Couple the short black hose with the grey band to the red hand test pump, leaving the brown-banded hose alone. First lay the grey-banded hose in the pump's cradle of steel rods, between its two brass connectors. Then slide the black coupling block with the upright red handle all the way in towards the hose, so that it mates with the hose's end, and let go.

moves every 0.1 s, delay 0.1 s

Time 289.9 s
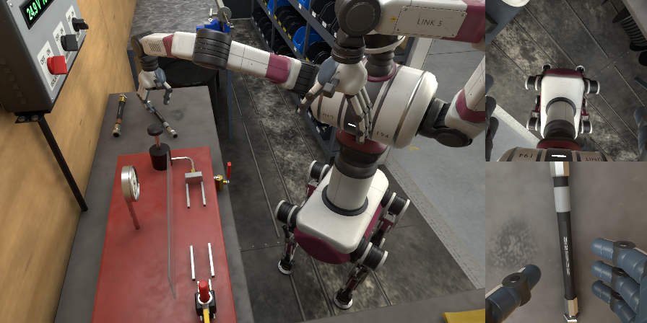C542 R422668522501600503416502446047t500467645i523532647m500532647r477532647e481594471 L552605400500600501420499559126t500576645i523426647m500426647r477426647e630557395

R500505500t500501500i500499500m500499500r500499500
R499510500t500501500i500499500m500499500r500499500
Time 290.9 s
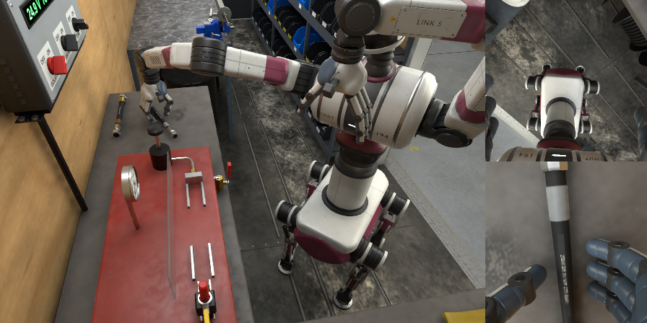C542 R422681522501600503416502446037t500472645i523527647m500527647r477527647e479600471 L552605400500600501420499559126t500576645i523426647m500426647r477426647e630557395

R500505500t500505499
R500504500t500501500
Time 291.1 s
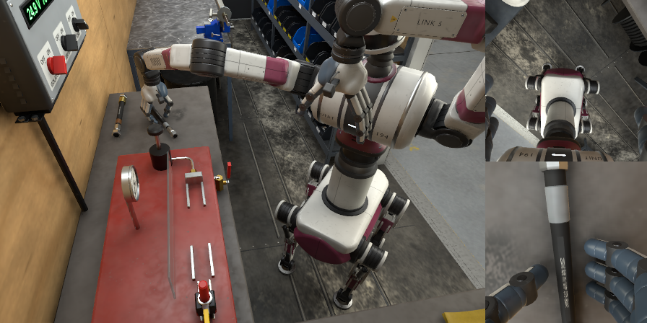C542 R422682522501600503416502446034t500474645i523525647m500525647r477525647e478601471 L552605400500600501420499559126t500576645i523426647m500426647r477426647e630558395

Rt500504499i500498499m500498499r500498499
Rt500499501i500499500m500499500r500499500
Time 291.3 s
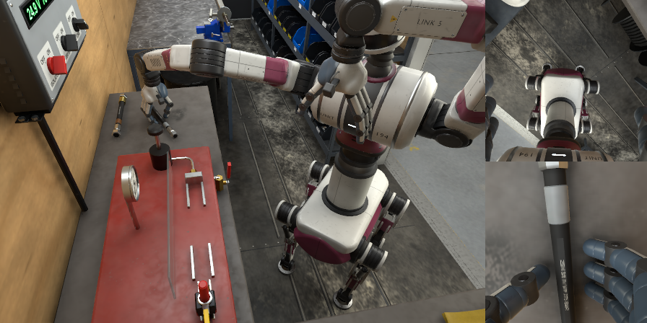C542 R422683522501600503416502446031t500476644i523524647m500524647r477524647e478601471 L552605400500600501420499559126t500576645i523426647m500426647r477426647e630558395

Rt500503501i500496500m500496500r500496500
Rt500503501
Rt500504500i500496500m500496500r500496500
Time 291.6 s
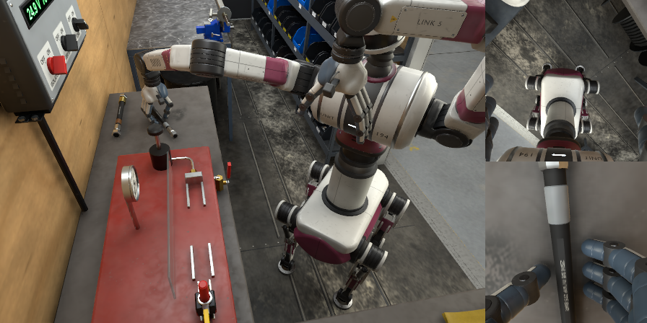C542 R422683522501600503416502446030t500476645i523523646m500523646r477523646e478601471 L552605400500600501420499559126t500576645i523426647m500426647r477426647e630558395

Rt500505500i500495500m500495500r500495500
Rt500505500
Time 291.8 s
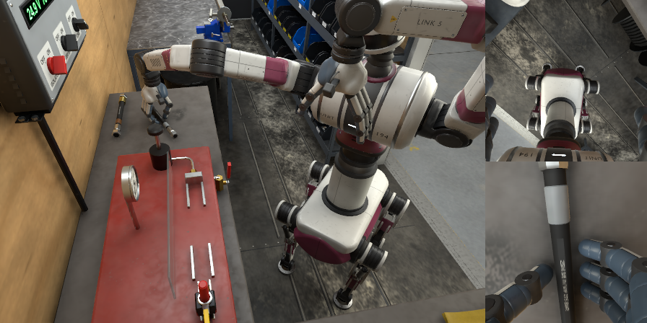C542 R422683522501600503416502446024t500479645i523520646m500520646r477520646e478601471 L552605400500600501420499559126t500576645i523426647m500426647r477426647e630558395

Rt500505500i500496500m500496500r500496500
Rt500505500i500495500m500495500r500495500
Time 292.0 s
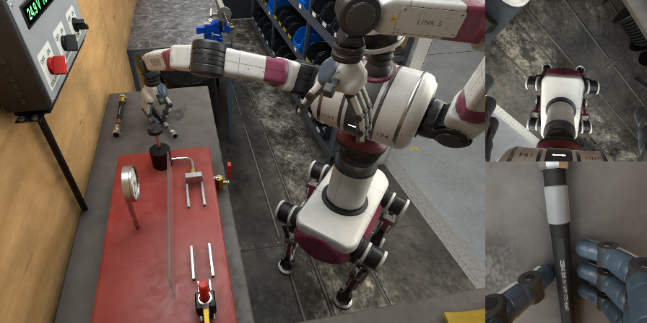C542 R422683522501600503416502446018t500482645i523517646m500517646r477517646e478601471 L552605400500600501420499559126t500576645i523426647m500426647r477426647e630558395

Rt500500499
Rt500499500i500495500m500495500r500495500
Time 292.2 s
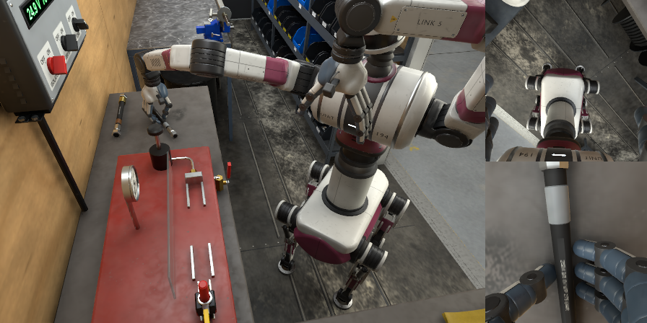C542 R422682522501600503416502446014t500483645i523515646m500515646r477515646e478601471 L552605400500600501420499559126t500576645i523426647m500426647r477426647e630558395

Ri500495500m500495500r500495500
Ri500495500m500495500r500495500
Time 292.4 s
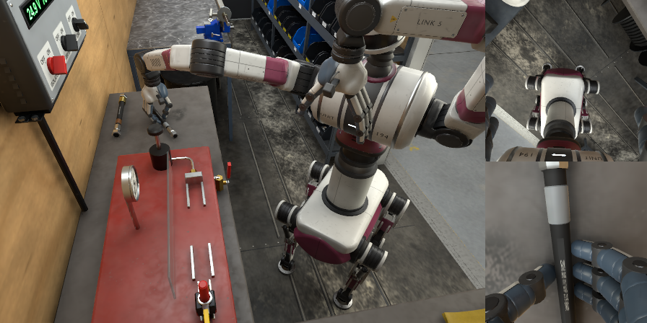C542 R422682522500600503416502446014t500482645i523513647m500513647r477513647e478601471 L552605400500600501420499559126t500576645i523426647m500426647r477426647e630558395

Rt500505498i500499499m500499499r500499499
Rt500513495i500496498m500496498r500496498
Rt500521491i500492496m500492496r500492496
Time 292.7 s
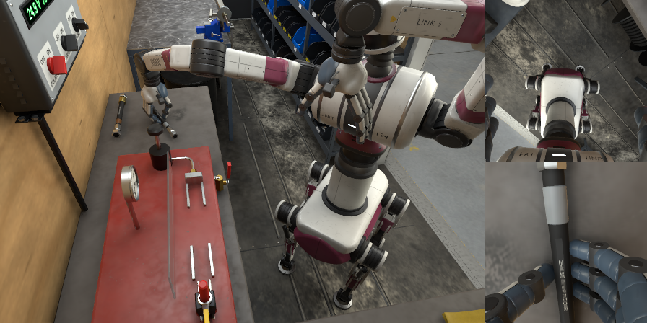C542 R421682521500600503416502446013t500481645i523511647m500511647r477511647e478601471 L552605400500600501420499559126t500576645i523426647m500426647r477426647e630558395

Rt500521491i500490496m500490496r500490496
Rt500520491i500489496m500489496r500489496
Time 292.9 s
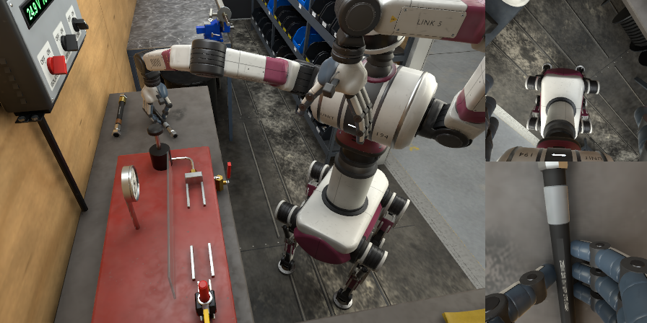C542 R422683522501600503416502446010t500484644i523512646m500512646r477512646e478601471 L552605400500600501420499559126t500576645i523426647m500426647r477426647e630558395

Ri500489495m500489495r500489495
hold
hold
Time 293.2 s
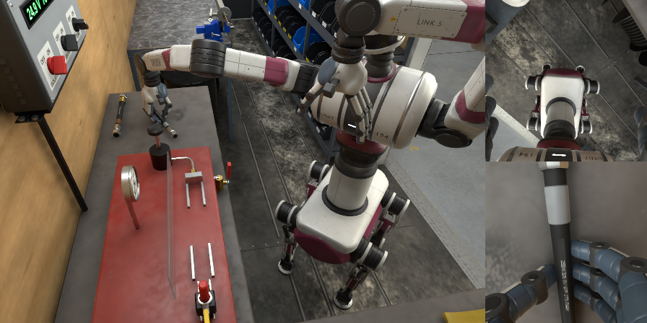C542 R422683522500600503416502446010t500484644i523512646m500512646r477512646e478601471 L552605400500600501420499559126t500576645i523426647m500426647r477426647e630558395

Re501493505
Re503480515
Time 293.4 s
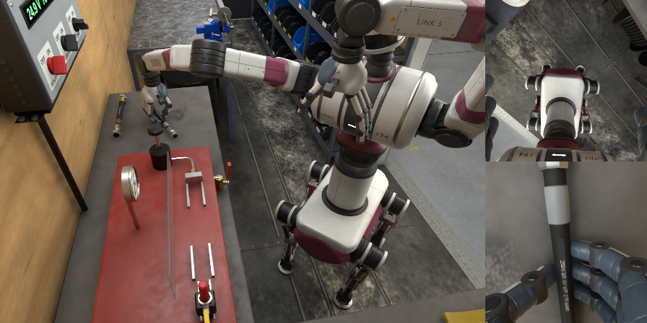C542 R422683522501600503416502446010t500484644i523511646m500511646r477511646e478601471 L552605400500600501420499559126t500576645i523426647m500426647r477426647e630558395

R500500501e505473521
Re504472526
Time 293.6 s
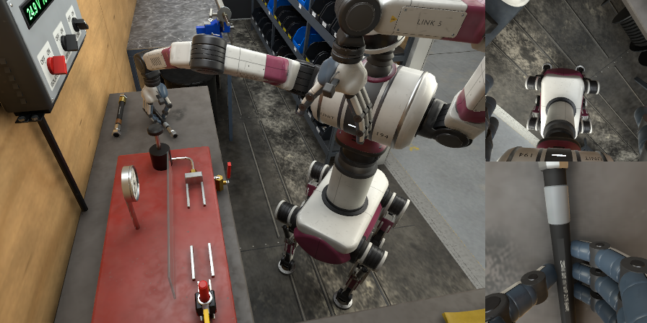C542 R422683522501600503416502446010t500484644i523511646m500511646r477511646e479597474 L552605400500600501420499559126t500576645i523426647m500426647r477426647e630557395

Re506474528
Re506477528
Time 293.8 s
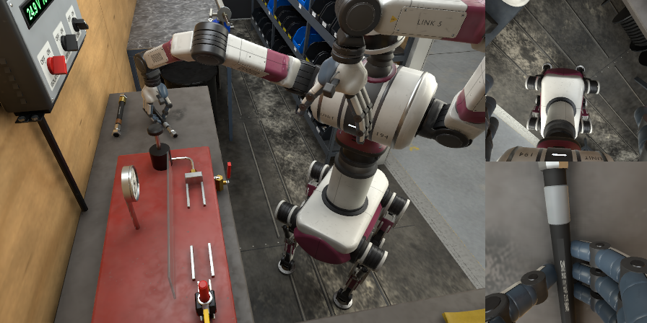C542 R422683522500600503416502446009t500484644i523511646m500511646r477511646e480592479 L552605400500600501420499559126t500576645i523426647m500426647r477426647e630558395

R500498500e505483523
R500493499e504489513
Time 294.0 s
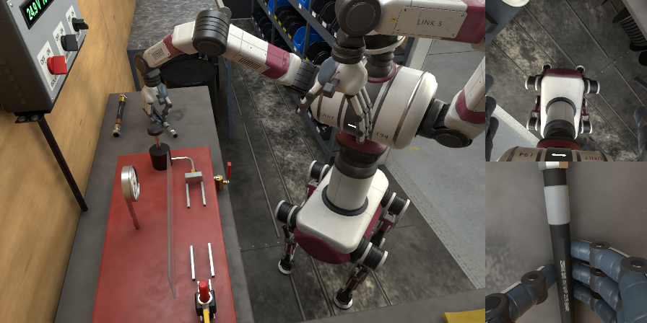C542 R422683522500600503416502446009t500484644i523511646m500511646r477511646e481587485 L552605400500600501420499559126t500576645i523426647m500426647r477426647e630557395

R500487499
R500480499
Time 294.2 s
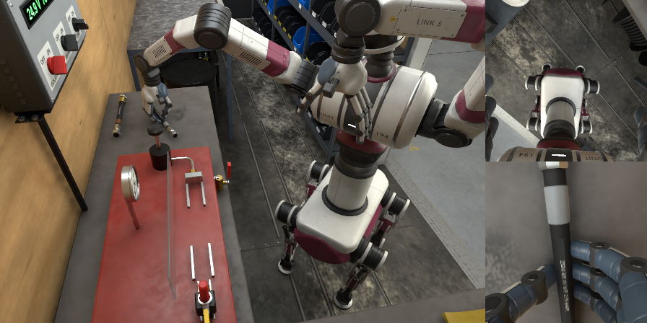C542 R422682522500600503416502446010t500484644i523511646m500511646r477511646e482584488 L552605400500600501420499559126t500576645i523426647m500426647r477426647e630558395

R500474500
R500469500500502500500
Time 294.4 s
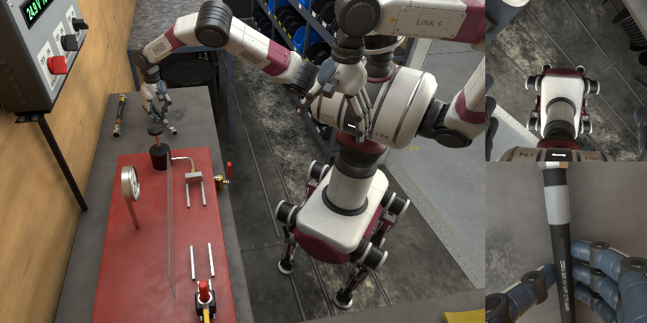C542 R422679522501600503416502446010t500484644i523511646m500511646r477511646e483582488 L552605400500600501420499559126t500576645i523426647m500426647r477426647e630558395

R502466500500504500500
R504464498500505500500
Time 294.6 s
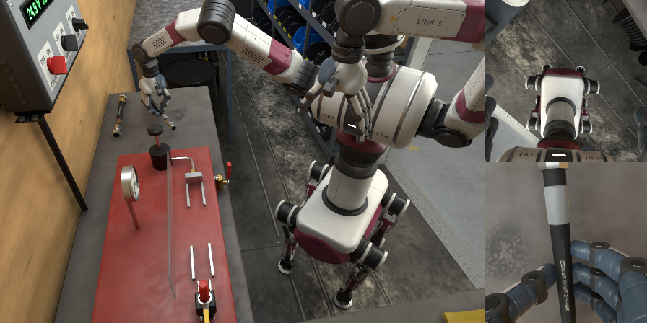C542 R422672522500600503415502447010t500484644i523511646m500511646r477511646e485580488 L552605400500600501420499559126t500576645i523426647m500426647r477426647e630557395

R506465495500506500500e513488491
R509466493500506500500e513491484
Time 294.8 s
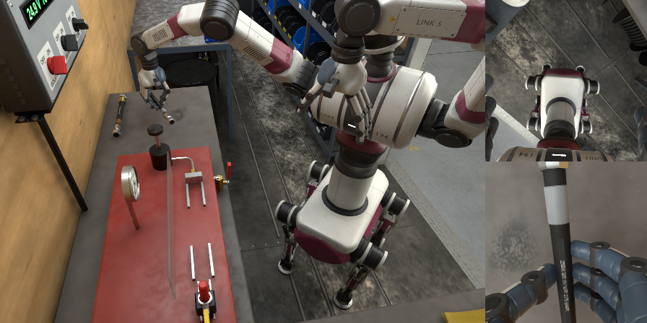C542 R422665521500600502414501450010t500484644i523511646m500511646r477511646e488577487 L552605400500600501420499559126t500576645i523426647m500426647r477426647e630558395

R512468491500506500500e515490483
R515470489500506500500e517488485
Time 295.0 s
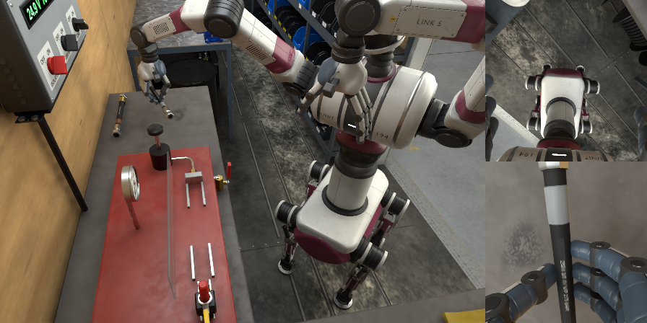C542 R424657520500600502411501454010t500484644i523511646m500511646r477511646e491575484 L552605400500600501420500559126t500576645i523426647m500426647r477426647e630558395

R518471489500506499500e519487487
R519472488500506499500e520488486
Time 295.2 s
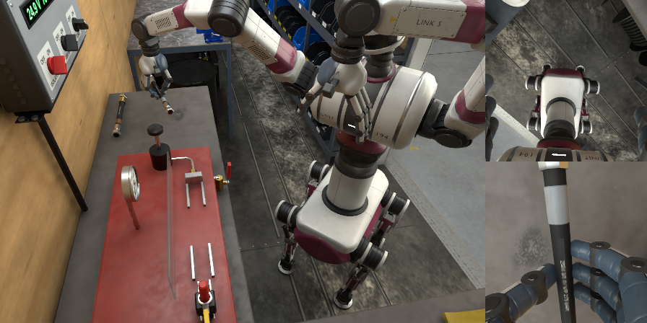C542 R426653518500600502410501457010t500484644i523511646m500511646r477511646e494572481 L551605400500600501420499559126t500576645i523426647m500426647r477426647e630557395

R519473485500506500500e522488485
R520473484500506500500e523489484
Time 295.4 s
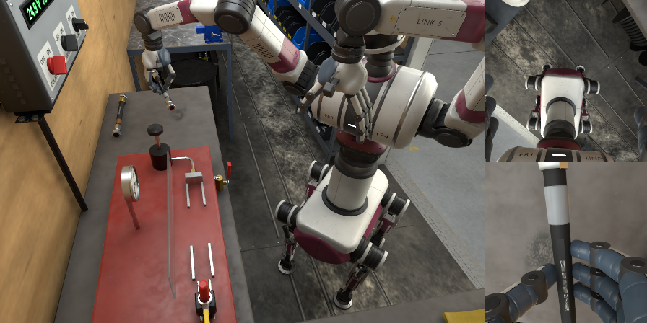C542 R430647516500600502408501461010t500484644i523511646m500511646r477511646e499569478 L552605400500600501420499559126t500576645i523426647m500426647r477426647e630557395

R520473484500506499500
R519475483500506499500
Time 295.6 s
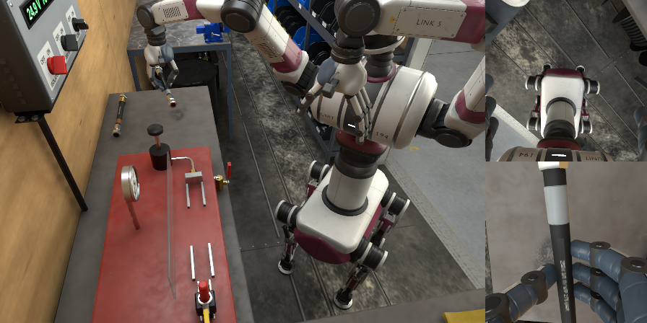C542 R435640512500600502406501466010t500484644i523511646m500511646r477511646e504567474 L552605400500600501420500559126t500576645i523426647m500426647r477426647e630557395

R518478480500506499500
R517480477500506500500
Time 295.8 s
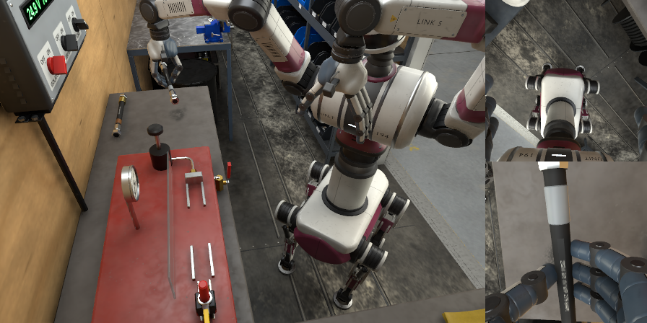C542 R439635508501600502405501470010t500484644i523511646m500511646r477511646e509565471 L552605400500600501420499559126t500576645i523426647m500426647r477426647e630557395

R515482475500506500500
R513485471500506499500e517503480
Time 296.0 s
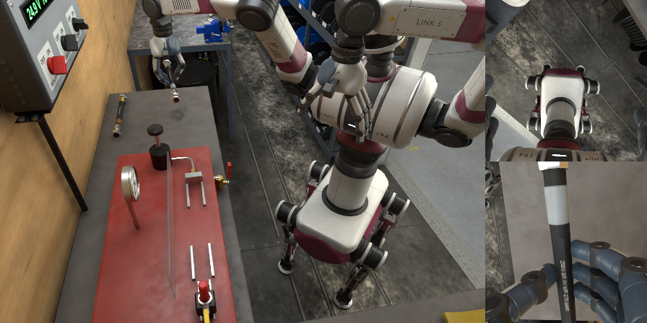C542 R442632505501600502404501473010t500484644i523511646m500511646r477511646e513564468 L552605400500600501420500559126t500576645i523426647m500426647r477426647e630557395

R509488468500505499500e514505480
R507490466500504500500e513505482
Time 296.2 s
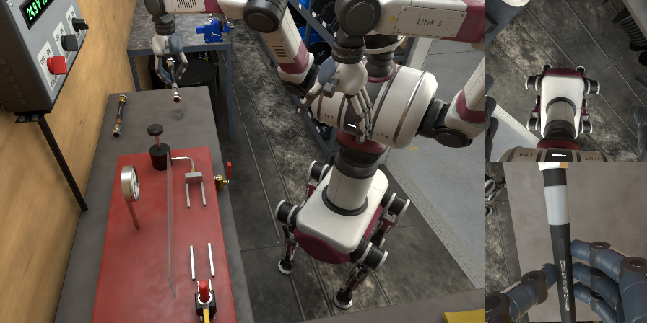C542 R445628499501600502403501478010t500484644i523511646m500511646r477511646e517564464 L552605400500600501420499559126t500576645i523426647m500426647r477426647e630557395

R506491466499503500500e513504485
R506493466e512506484
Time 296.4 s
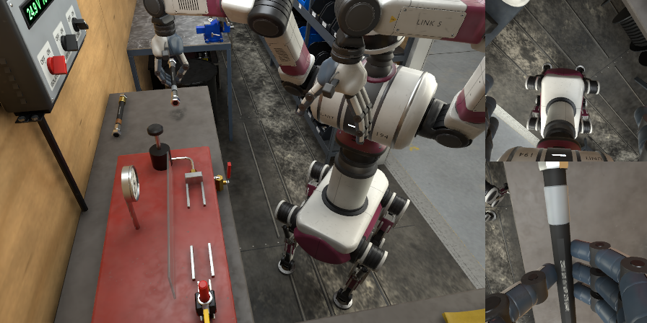C542 R447625490501600503402501482010t500484644i523511646m500511646r477511646e520565460 L551605400500600501420499559126t500576645i523426647m500426647r477426647e630557395

R506495465e512506485
R506495465
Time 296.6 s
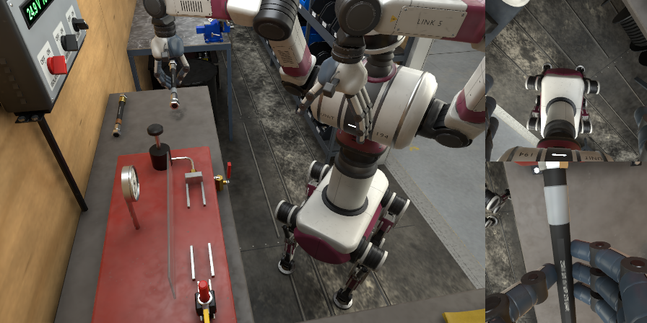C542 R448624483501600502401501483010t500484644i523511646m500511646r477511646e523567456 L552605400500600501420499559126t500576645i523426647m500426647r477426647e630557395

R506494466
R506494466
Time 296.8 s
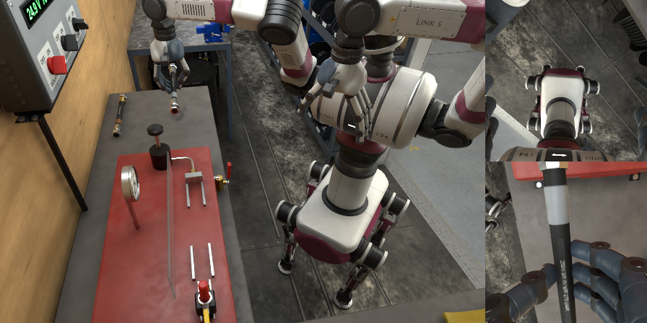C542 R449623476501600502401501483010t500484644i523511646m500511646r477511646e526568453 L552605400500600501420500559126t500576645i523426647m500426647r477426647e630558395

R505496466
R505496466
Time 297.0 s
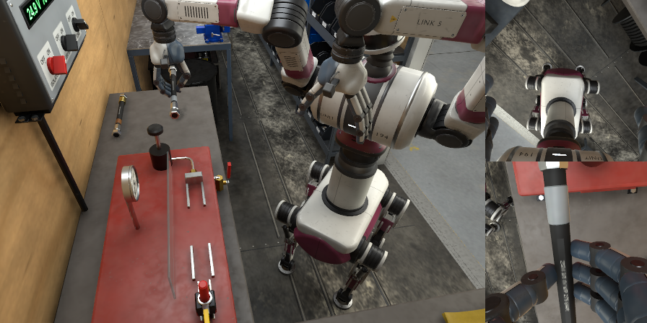C542 R450622470501600502401501483010t500484644i523511646m500511646r477511646e528569451 L552605400500600501420499559126t500576645i523426647m500426647r477426647e630558395

R506496466
R506495465
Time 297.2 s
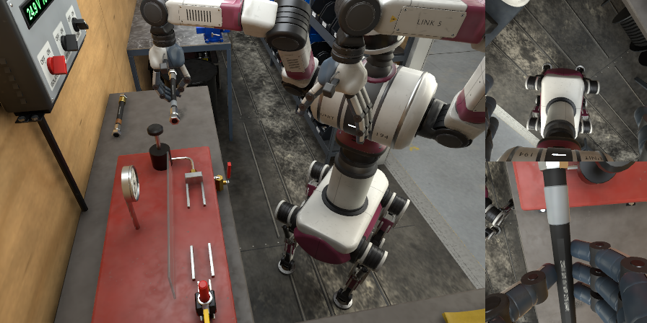C542 R452622461501600502401502483010t500484644i523511646m500511646r477511646e530570448 L552605400500600501420499559126t500576645i523426647m500426647r477426647e630558395

R506496466e507503494
R506498465e507497501
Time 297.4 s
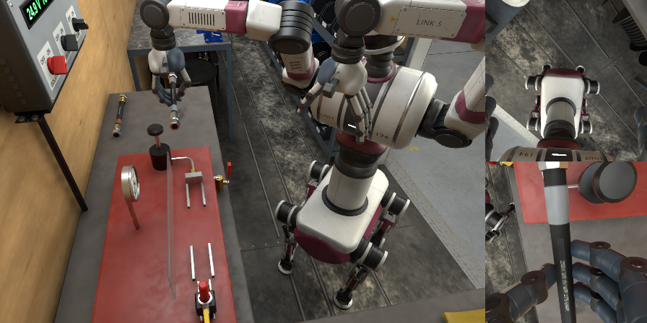C542 R453621456501600502401502483010t500484644i523511646m500511646r477511646e531571446 L552605400500600501420499559126t500576645i523426647m500426647r477426647e630558395

R507499465e507493505
R507498466e505493506
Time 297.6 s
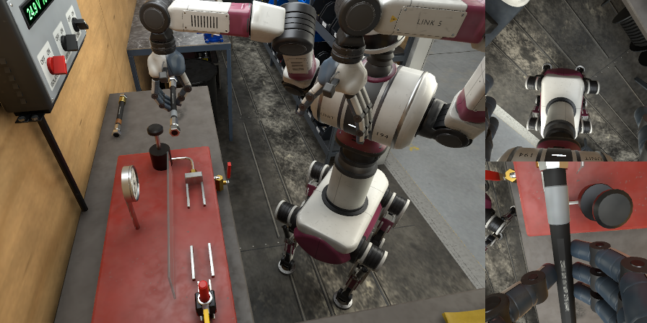C542 R454620447501600502401502483010t500484644i523511646m500511646r477511646e533571446 L552605400500600501420499559126t500576645i523426647m500426647r477426647e630557395

R507498467e503495504
R508501467e501497503
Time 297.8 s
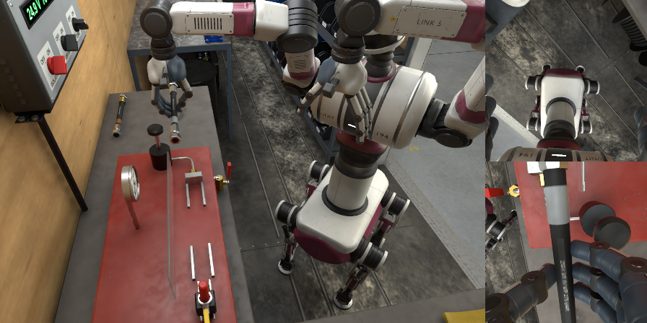C542 R455620441501600502401502483010t500484644i523511646m500511646r477511646e534570447 L552605400500600501420499559126t500576645i523426647m500426647r477426647e630557395

R508503466e502496505
R510505467500500501500e502495505
